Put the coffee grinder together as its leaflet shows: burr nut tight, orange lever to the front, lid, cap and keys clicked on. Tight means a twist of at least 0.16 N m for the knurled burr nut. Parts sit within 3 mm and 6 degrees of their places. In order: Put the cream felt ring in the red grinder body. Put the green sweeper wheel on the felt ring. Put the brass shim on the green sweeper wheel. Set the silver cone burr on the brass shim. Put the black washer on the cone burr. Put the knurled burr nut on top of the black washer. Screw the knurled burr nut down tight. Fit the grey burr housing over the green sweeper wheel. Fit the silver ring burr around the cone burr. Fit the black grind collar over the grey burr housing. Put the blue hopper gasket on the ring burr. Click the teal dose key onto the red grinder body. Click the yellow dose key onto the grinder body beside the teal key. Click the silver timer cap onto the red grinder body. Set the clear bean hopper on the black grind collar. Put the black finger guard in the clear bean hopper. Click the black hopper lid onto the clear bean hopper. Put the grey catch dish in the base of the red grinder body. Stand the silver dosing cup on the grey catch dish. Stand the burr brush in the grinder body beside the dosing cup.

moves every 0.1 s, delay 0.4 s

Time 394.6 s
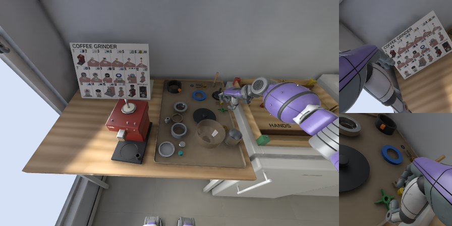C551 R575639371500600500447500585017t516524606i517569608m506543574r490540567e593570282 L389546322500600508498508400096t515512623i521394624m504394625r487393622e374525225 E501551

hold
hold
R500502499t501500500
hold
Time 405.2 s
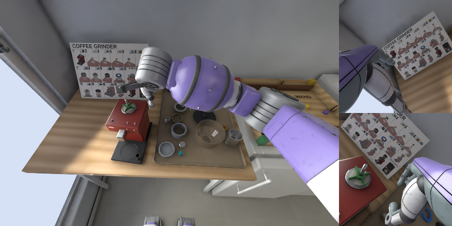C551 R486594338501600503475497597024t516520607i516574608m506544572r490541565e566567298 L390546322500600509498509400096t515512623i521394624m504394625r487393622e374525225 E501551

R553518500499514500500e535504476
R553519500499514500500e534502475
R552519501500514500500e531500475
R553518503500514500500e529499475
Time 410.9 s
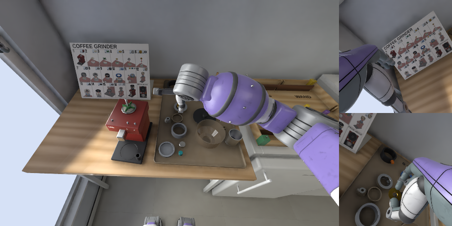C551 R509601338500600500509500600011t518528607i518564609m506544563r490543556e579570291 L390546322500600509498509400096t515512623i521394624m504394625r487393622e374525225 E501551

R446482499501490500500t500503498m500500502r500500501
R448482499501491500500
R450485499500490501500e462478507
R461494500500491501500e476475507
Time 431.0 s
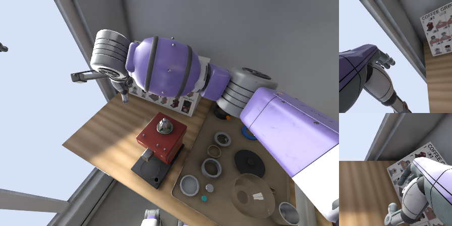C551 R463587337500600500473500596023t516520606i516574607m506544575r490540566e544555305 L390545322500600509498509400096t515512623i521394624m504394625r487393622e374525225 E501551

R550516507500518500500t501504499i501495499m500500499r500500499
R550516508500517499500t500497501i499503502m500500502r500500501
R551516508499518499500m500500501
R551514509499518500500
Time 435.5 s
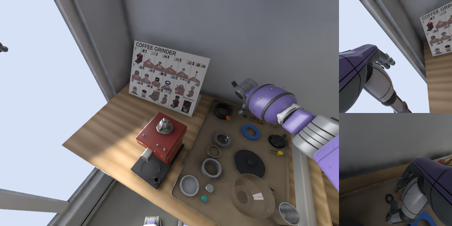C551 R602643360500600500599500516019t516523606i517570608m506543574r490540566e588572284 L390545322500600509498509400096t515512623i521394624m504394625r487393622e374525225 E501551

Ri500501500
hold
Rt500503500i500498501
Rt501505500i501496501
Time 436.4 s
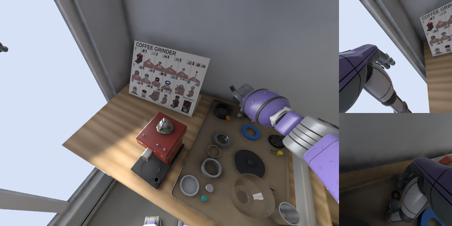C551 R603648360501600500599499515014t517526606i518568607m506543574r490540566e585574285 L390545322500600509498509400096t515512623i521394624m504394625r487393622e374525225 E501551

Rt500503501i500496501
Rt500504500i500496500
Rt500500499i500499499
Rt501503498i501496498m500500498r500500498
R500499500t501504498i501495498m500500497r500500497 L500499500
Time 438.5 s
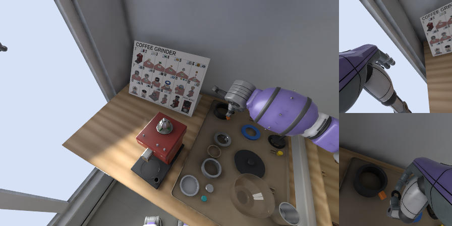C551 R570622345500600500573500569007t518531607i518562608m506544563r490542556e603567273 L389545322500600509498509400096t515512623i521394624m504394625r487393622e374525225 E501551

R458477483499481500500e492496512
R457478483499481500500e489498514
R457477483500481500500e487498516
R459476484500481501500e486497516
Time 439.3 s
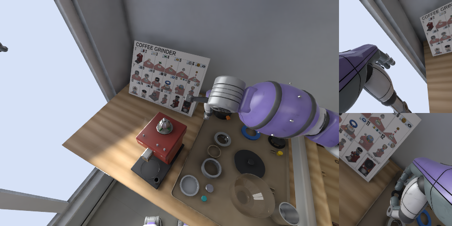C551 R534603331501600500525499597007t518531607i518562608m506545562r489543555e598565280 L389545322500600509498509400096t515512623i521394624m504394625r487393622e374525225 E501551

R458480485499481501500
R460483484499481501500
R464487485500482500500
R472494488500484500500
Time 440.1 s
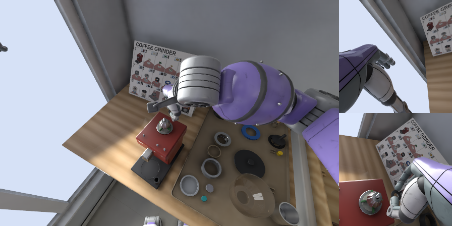C551 R500587317501600500470500595007t518531607i518562608m506545562r489543555e580561295 L389545322500600509498509400096t515512623i521394624m504394625r487393622e374525225 E501551

hold
R500501500
L500500500
R500500500
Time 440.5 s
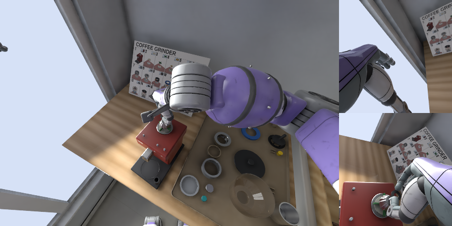C551 R495590315500600500460500592007t518531607i518562608m506545562r489543555e578563295 L389545322500600509498509400096t515512623i521394624m504394625r487393622e374525225 E501551

hold
hold
hold
R500499501
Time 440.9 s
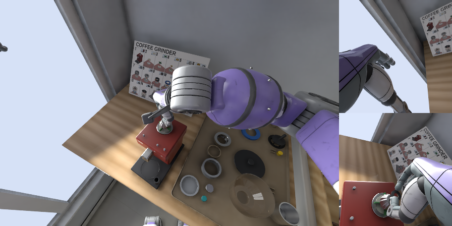C551 R495590315500600500460500592007t518531607i518562608m506545562r489543555e578563295 L389545322500600509498509400096t515512623i521394624m504394625r487393622e374525225 E501551

Rt498503498i501494496
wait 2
R500501500499500501500
R500502499498500503500
R501503499498500504500
R501502499498500505500
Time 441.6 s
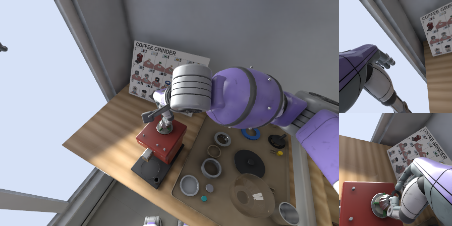C551 R495590315500600500460500592007t517531607i518562608m506545562r489543555e578563295 L389545322500600509498509400096t515512623i521394624m504394625r487393622e374525225 E501551

R501503499499500504500
R501505499
R500506499
R500505500
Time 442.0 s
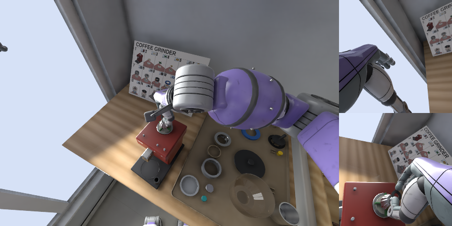C551 R495591315497600498460500592008t517531607i518562608m506545562r489543555e579564294 L389545322500600509498509400096t515512623i521394624m504394625r487393622e374525225 E501551

R500505501
R501505500
R501505500
R501506500
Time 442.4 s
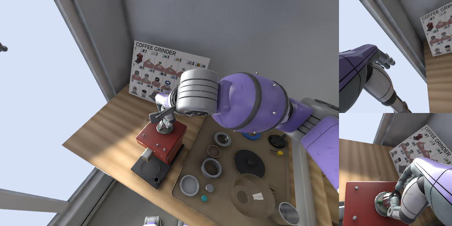C551 R495593314493600498460500592008t517531607i518562607m506545562r489543555e581566292 L389545322500600509498509400096t515512623i521394624m504394625r487393622e374525225 E501551

R501505500
hold
R500501500
hold
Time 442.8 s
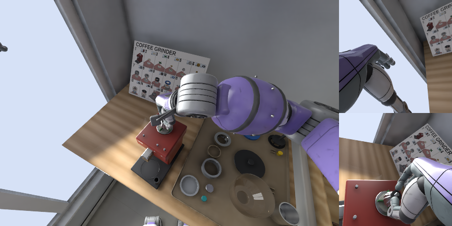C551 R495595315493600497460500592008t517531607i518562607m506545562r489543555e582567291 L389545322500600509498509400096t515512623i521394624m504394625r487393622e374525225 E501551

Rt500502498i501495498
Rt500501499i501497499
Rt500500501i500499500
Rt500499500i500501500
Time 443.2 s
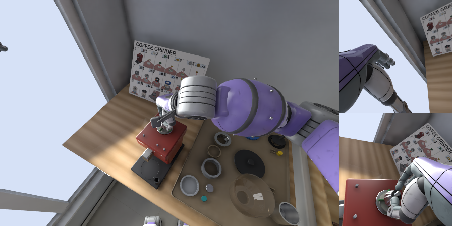C551 R495596315493600498460500592007t517531607i518562607m506545562r489543555e582567291 L389545322500600509498509400096t515512623i521394624m504394625r487393622e374525225 E501551

Rt500498500i500502500
Rt500497501i500503500
R500499500500499500500t499496501i499503500
Rt499493501i499505500m500499504r500499504
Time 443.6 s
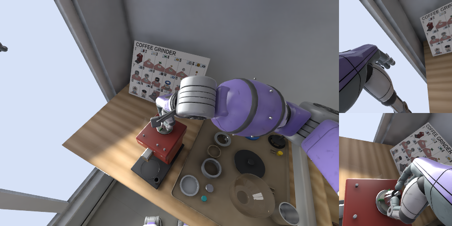C551 R495596315493600497460500592008t517531607i518562607m506545562r489543555e582567291 L389545322500600509498509400096t515512623i521394624m504394625r487393622e374525225 E501551

R500500500500500500500t500496499m500498507r500499505
R500496499i500503500m500498507r501499505e501495502
R500486499m500500506r501499506e499490506
R500477499i500501500m500500505
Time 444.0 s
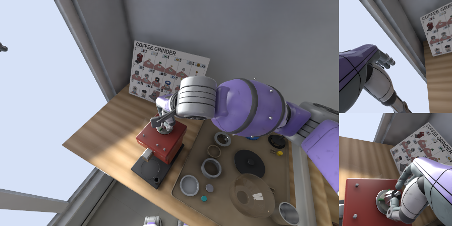C551 R495596315493600497459500591013t516527607i518565607m506545563r489543555e582567291 L389545322500600509498509400096t515512623i521394624m504394625r487393622e374525225 E501551

R499474500r500499504
R500479501m500500502
R500490500
hold
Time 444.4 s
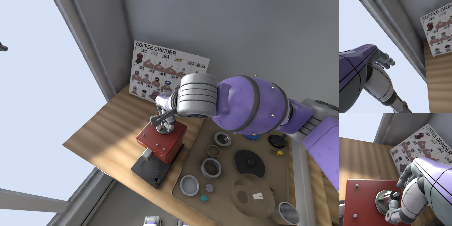C551 R495593314493600497460500592017t517524606i517569607m506543570r490541562e582565292 L389545322500600509498509400096t515512623i521394624m504394625r487393622e374525225 E501551

hold
hold
Rt500500501i500501502m500500501
Rt501495509i499508511m499501512
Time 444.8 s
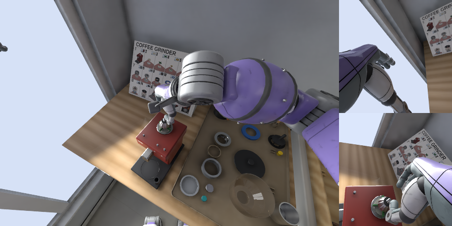C551 R495585314493600497460500592017t517524606i517569607m506543574r490540566e581561295 L389545322500600509498509400096t515512623i521394624m504394625r487393622e374525225 E501551

Rt501482516i501522517m498514534
Rt501471515i505530513m499537546
Rt499471507i505523505m501557536
Rt499482501i505510501m502542517
Rt498493499i503505499m502526502
Rt498497499m500511499
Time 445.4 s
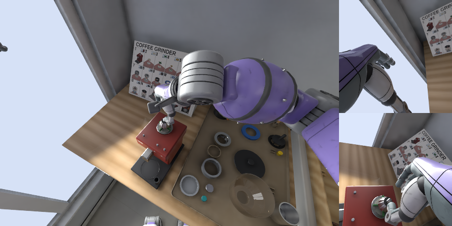C551 R495585314493600497460500592030t518517616i516580620m505545590r490540566e581561295 L389545322500600509498509400096t515512623i521394624m504394625r487393622e374525225 E501551

Rm500507499
hold
hold
hold
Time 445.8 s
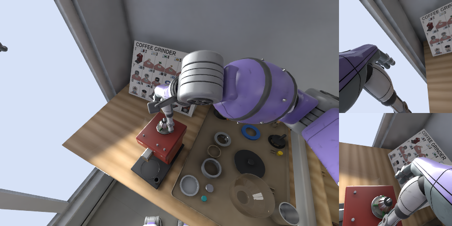C551 R495585314493600497460500592096t516489623i523604625m506601626r490540566e581561295 L389545322500600509498509400096t515512623i521394624m504394625r487393622e374525225 E501551

R512503504500503500500t500508501i500494501m500498500
R526507507500507500500t500513501i500488501m500492500
R539513510500510500500t500516501i500485501m500488500
R547517512500513500500t500514500i500487500m500488500
R550517513500514499500t500514500i500488500m500488500e538497471
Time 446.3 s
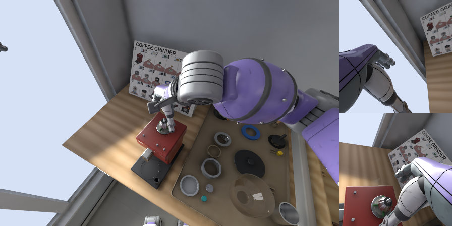C551 R496585314493600497460500592096t515488623i524605624m506606625r490540566e582561294 L389545322500600509498509400096t515512623i521394624m504394625r487393622e374525225 E501551

R551517514500514499500t500513500i500488500m500488500
R551517515500514499500t500511500i500488500m500488500
R550518515500514499500t500503500i500495500m500488500
R548516514500514499500t500502500i500496500m500495500
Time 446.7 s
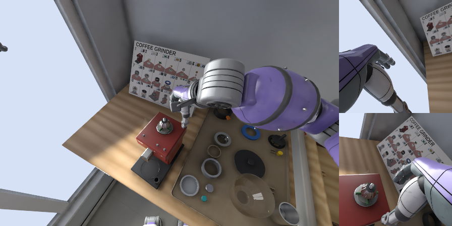C551 R510590318493600498473500596072t515504624i523589625m506594625r490540566e593563286 L389545322500600509498509400096t515512623i521394624m504394625r487393622e374525225 E501551

R550515514500515498500t500502500m500495500
R550514514500515498500t500504500i500497500m500498500
R550515516500514499500t501516497i499491498m500492498r500500498e515489479
R550516516500514499500t500501500i500499500m500499500r500500501e514489481
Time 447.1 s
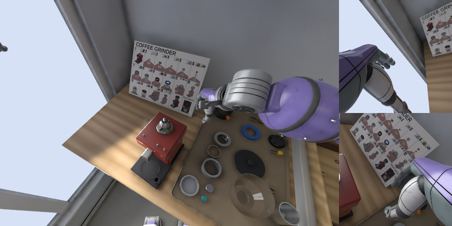C551 R534598325494600499496500600044t515517624i523576625m506578625r490540566e609560270 L389545322500600509498509400096t515512623i521394624m504394625r487393622e374525225 E501551

R553516516501514499500i500502501r500500501
R552517515500514499500i501505501m500502501
R550516515500514499500
R551517514500515499500
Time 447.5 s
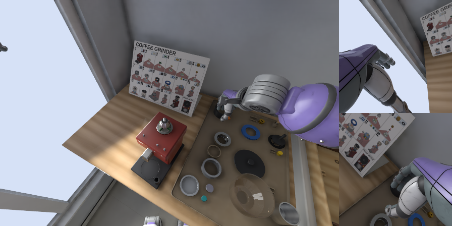C551 R553604331496600500514501599034t515523624i523571625m506574625r490540565e614557263 L389545322500600509498509400096t515512623i521394624m504394625r487393622e374525225 E501551

R551518513500515499500
R550517513500514499500
R549517513500514499500
R550517513500514499500
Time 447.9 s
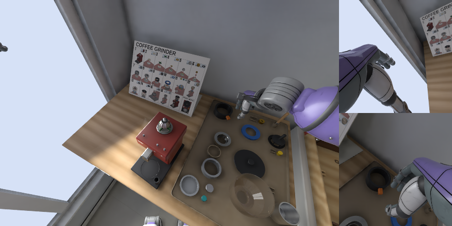C551 R575611338497600501535501594038t515521624i524574626m506574625r490540566e618554257 L389545322500600509498509400096t515512623i521394624m504394625r487393622e374525225 E501551

R549517514500514499500e496504508
R545520513500514498500e494506511
R538522511500513498500
R523521507500509499500
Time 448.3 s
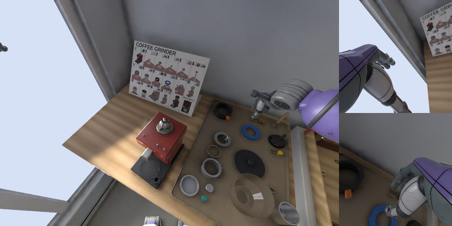C551 R597618344498600500554501584038t515520624i524574625m506574625r490540566e618555256 L389545322500600509498509400096t515512623i521394624m504394625r487393622e374525225 E501551

R509518503
R502512501500501499500
R501505501500501499500
R500501501
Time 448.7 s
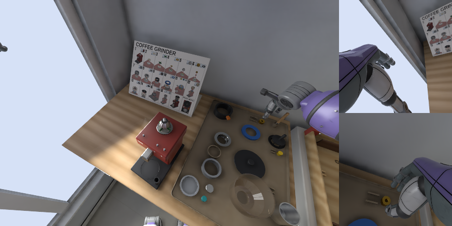C551 R617627348499600500570501572038t515520624i524574625m506574625r490540566e616558259 L389545321500600509498509400096t515512623i521394624m504394625r487393622e374525225 E501551

hold
hold
hold
hold
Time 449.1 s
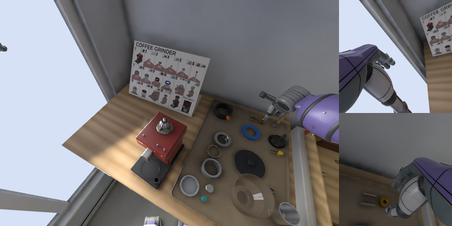C551 R619632350500600500573500569038t515520624i524574625m506574625r490540566e614561261 L389544321500600509498509400096t515512623i521394624m504394625r487393622e374525225 E501551

R499501500
hold
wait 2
R500507500500497500500
R500515500500495500500
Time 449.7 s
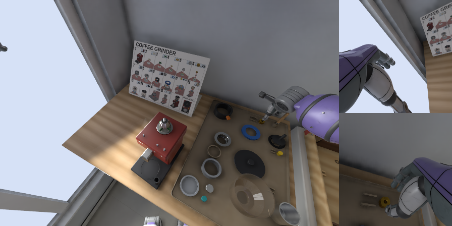C551 R619632349500600500573500569038t515520624i524574625m506574625r490540566e614561261 L389545321500600509498509400096t515512623i521394624m504394625r487393622e374525225 E501551

R500521499500495500500
R500522498500496500500
R500519499
R500514500t500503500i500497500m500497500
Rt500508500i500491500m500492500
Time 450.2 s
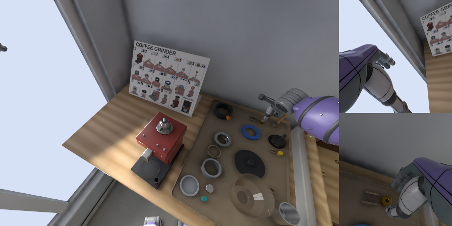C551 R619636350500600500570500572038t515520624i524574625m506574625r490540566e613563261 L389545321500600509498509400096t515512623i521394624m504394625r487393622e374525225 E501551

Rt500512500i500488500m500488500
Rt500502500i500499500m500499500
R501500500t500506499i499497499m500497499r500500498
Rt501511497i499496498m500495498r500500497
